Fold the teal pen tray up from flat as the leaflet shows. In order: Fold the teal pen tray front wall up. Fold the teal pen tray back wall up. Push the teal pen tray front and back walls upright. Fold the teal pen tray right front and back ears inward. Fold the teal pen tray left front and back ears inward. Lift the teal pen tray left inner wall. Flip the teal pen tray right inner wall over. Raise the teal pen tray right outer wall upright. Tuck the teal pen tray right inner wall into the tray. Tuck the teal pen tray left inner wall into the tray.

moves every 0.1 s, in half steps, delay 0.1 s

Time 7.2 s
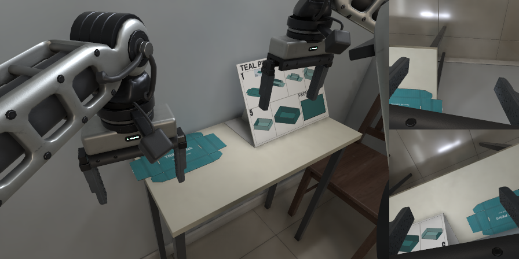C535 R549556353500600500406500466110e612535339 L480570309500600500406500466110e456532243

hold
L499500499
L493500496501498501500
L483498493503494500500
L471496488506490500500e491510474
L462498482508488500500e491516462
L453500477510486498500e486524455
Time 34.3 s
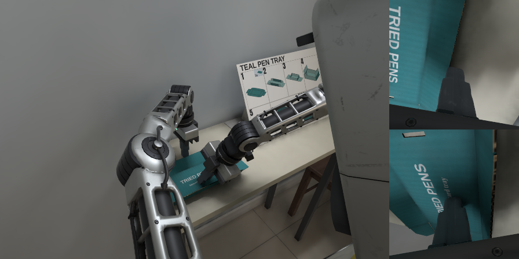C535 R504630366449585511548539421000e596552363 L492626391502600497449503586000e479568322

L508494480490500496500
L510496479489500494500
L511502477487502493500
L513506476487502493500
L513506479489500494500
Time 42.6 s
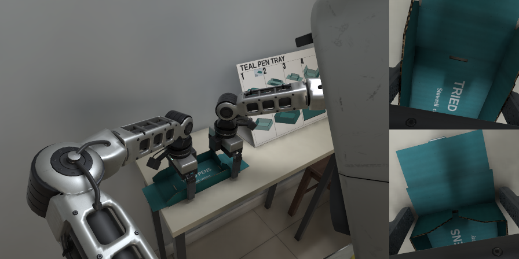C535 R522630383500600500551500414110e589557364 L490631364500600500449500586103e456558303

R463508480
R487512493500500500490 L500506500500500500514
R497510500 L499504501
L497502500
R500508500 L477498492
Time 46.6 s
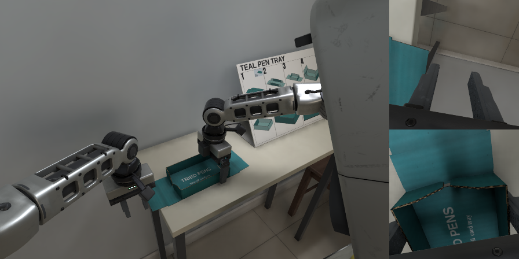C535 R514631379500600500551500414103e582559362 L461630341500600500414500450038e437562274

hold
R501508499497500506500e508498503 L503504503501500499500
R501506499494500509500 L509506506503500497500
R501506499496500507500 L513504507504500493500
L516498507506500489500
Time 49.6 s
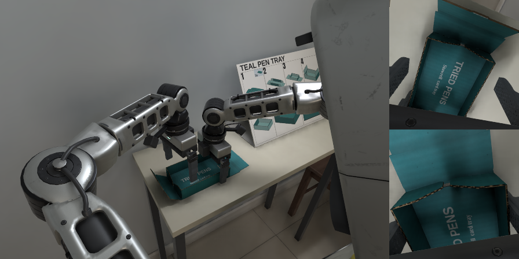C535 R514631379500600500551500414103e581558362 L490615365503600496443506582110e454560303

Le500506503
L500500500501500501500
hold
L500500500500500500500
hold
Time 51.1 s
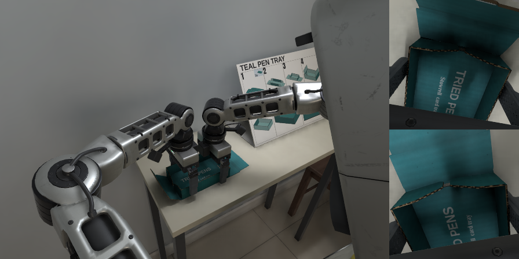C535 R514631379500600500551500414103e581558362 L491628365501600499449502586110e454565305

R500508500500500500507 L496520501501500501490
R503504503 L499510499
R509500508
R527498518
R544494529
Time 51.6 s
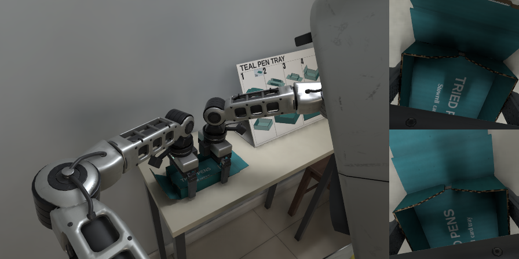C535 R515631380500600500551500414110e582558362 L491631366500600500449500586103e453567305

R552494535e545492511
R555496535500504500474e545490508
R550492527500534500500e540484503
R543490517500566500465e533480498
R540490514500580500500e533484498
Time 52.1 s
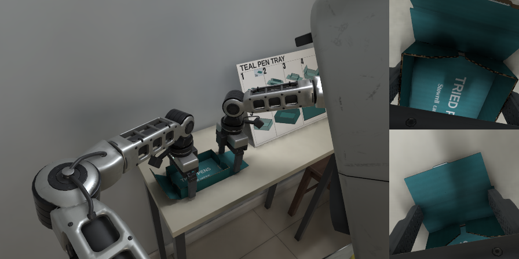C535 R529629388500600500535500406075e594556364 L491631366500600500449500586103e453567305

R541492515500582500491e537494503 Le503496500
R542494514499584499500e538500504
R541496515499584499490e540504505
R540500517500582500500e537506505
R541506515500582500491e537510505
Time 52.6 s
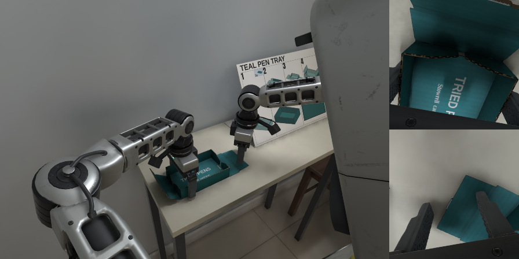C535 R541628392500600500458500409056e604554365 L491631366500600500449500586103e453566305

R542512514500582500500e538512504
R541516510500576500491e537516505
R524512504500548500500
R507504501
hold
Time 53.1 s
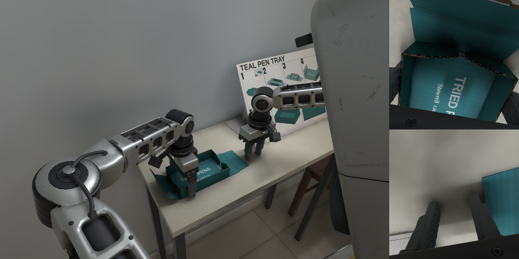C535 R550630394499600500414500449038e613557366 L491631366500600500449500586103e453567305

R500500500499500499500
hold
R499502501500500500500
R497502500
R494504497499500501500 L500504500503500494500
R489504492497500503500 L499502501506500491500
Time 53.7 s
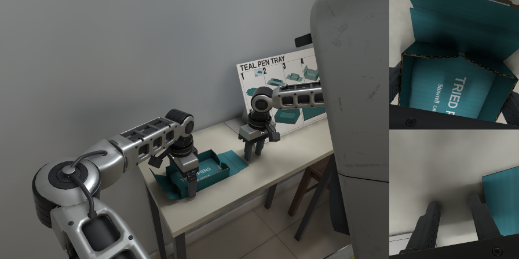C535 R549630394500600500414500449038e613557366 L491631366500600500449500586103e453567305

R486502489496500507500 L499502501504500493500
R486498489494500511500
R487490493490500516500 L500504500500500500500
R484480490489500520500 L500504500499500501500
R482470487487498521500 L503506500497500503500
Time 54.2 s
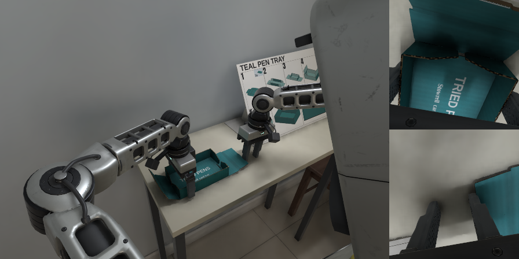C535 R547630392492600495414491450037e615559366 L490631366504600502449500586103e451567303

R476466485489498520500 L503506500497500503500
R465466485490500516500 L503508500497500503500
R455466483492500511500
R446478489493500510500e467494502 L503508500499500501500
R442492493494500509500
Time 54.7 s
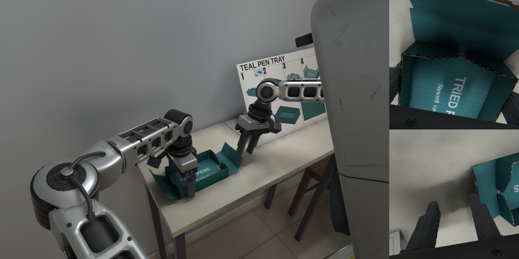C535 R539621388477596486417473451038e617560366 L490631366500600500449500586103e453567304

R446504495500500503500
R455510495504500493500
R465508493511500483500
R475506492517500477500
R486514494515500476500
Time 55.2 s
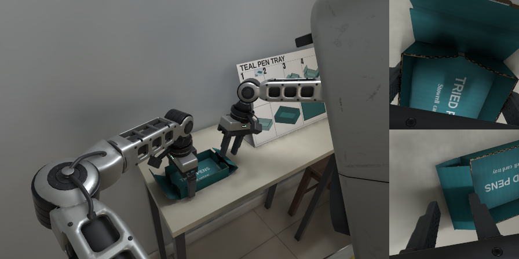C535 R526621386480597487417476450038e603559367 L490631366500600500448500586103e453567305

R494524497511500480500
R493514496501500499500
R490500493490500516489e520506506
R486494492485502524500
R483498489485500527488
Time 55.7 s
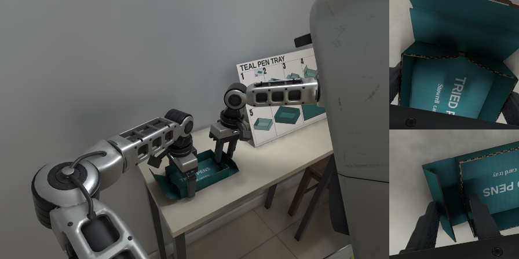C535 R523624385487599492415485449030e597558366 L490631366500600500449500586103e453567305

R483504489487500521500
R484512490490500513500
R486520492501500496500
R489526494513500482506
R491526494517498472500
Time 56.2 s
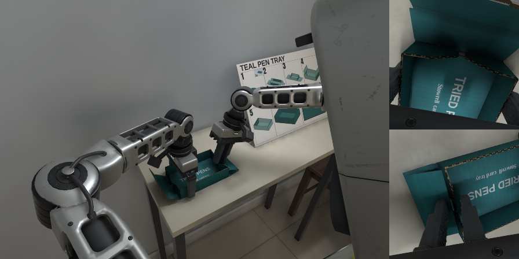C535 R519626382474595485418470452018e600562368 L490631366500600500449500586103e453567305

R499524499518500470500
R503514503515500473500e450480479
R506502506513500479486
R509498506507500487500
R509498506
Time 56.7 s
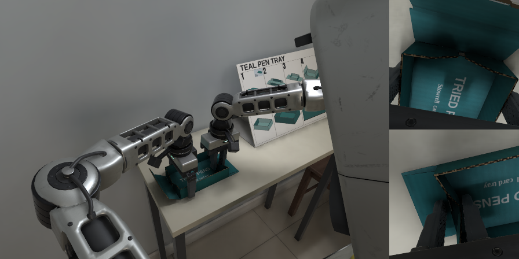C535 R518630382498600499414498449010e587557363 L490631366500600500449500586103e453567305

hold
hold
hold
R500500500500500500497
hold
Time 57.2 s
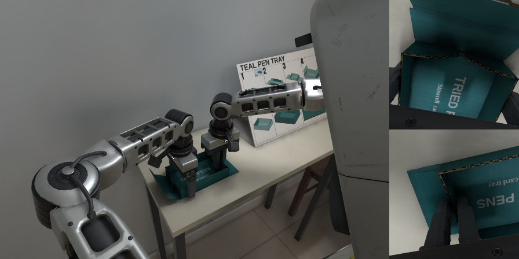C535 R519629382500600500414500449010e586557363 L490631366500600500449500586103e453567305

hold
hold
R503496503
R507490504500500500510
R507478504
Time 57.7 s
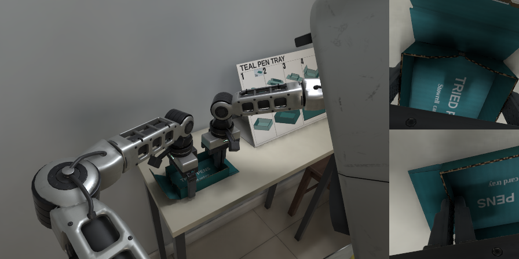C535 R520629382500600500414500449007e587557363 L491631366500600500449500586103e453567305

R506462506500500500507
R510448510
R517444511500500500510
R534454511497500506500
R548468511494500509506e564482504
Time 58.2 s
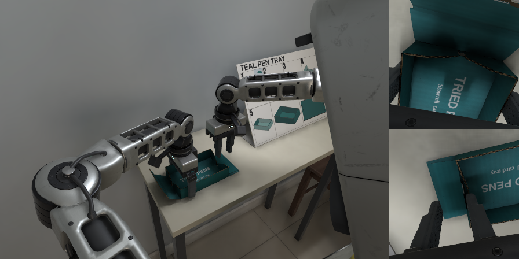C535 R523617385499600500414499449032e590553362 L490631366500600500449500586103e453567305

R537484508
R511496503499500501500
hold
hold
hold
R492528503501500496500
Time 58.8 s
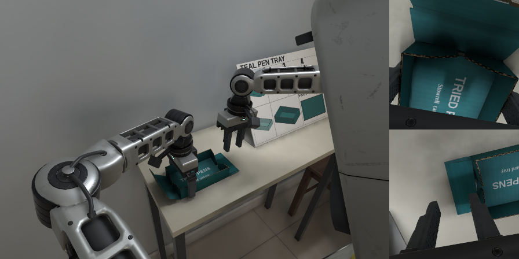C535 R530614386495600497414495449038e599550363 L490631366500600500449500586103e453567305

R484556507503500494512
R484566507503500494500
R489556506504500496505
R492536500e483510500
R490516496
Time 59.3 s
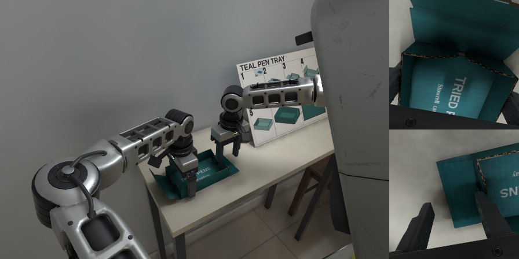C535 R527627387500600500414500449054e594556364 L490631366500600500449500586103e453567305

R487504493
R489504494
R493502496
hold
hold
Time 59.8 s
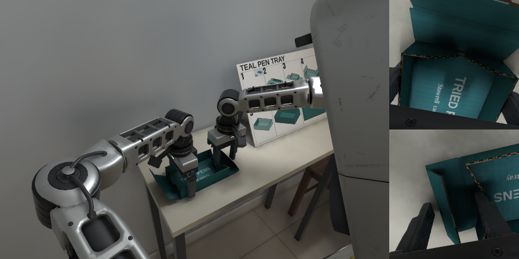C535 R524628386500600500414500449054e591557364 L490631366500600500449500586103e453567305

hold
hold
hold
hold
R499500501499500501500
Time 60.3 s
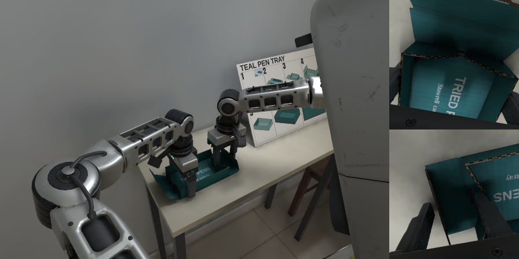C535 R524628386500600500414500449054e591557364 L490631366500600500449500586103e453567305

R497496500490500513500
R497490500483500526506
R497492500482500530500
R494496497482500530508
R494500497483500528500e544524513
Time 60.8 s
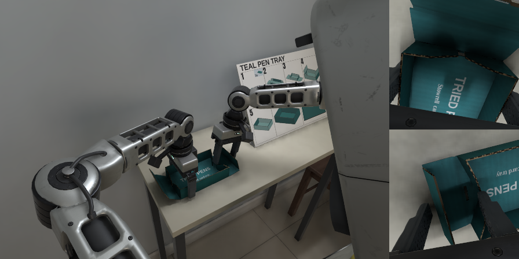C535 R524627386482598489416479450068e599560367 L490631366500600500449500586103e453567305

R494504497485500524506
R491506494492500514500
R491508494
R491506494
R491506494
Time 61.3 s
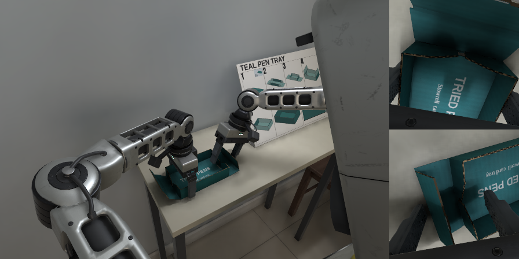C535 R522627385468593481420463452074e606565369 L490631366500600500449500586103e453567305

R493506496499500501500
hold
hold
R493504496
R490502493
R490500493
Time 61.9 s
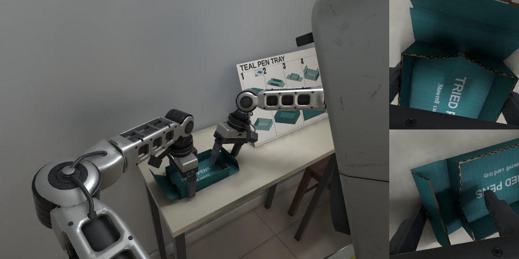C535 R521627384468593481420463452074e605564369 L491631366500600500449500586103e453567305

R491500494
hold
hold
R494494497
R493488496
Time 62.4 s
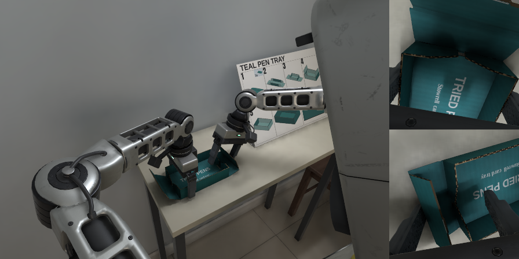C535 R521627384468593481420463453074e604564369 L490631366500600500449500586103e453567305

R489484494
R487484493
R484484490
R483484489
R480488489
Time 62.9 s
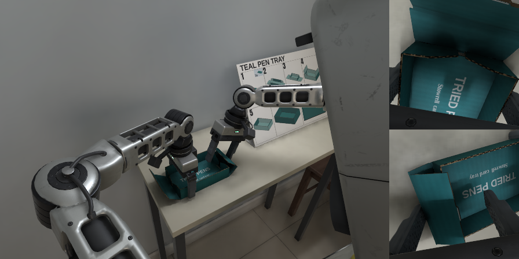C535 R518623382468593481420463453074e603563368 L490631366500600500449500586103e453567305

R479490487
R479494487e482492496
R482496490e482492496
R486500494e489496497
R492500497
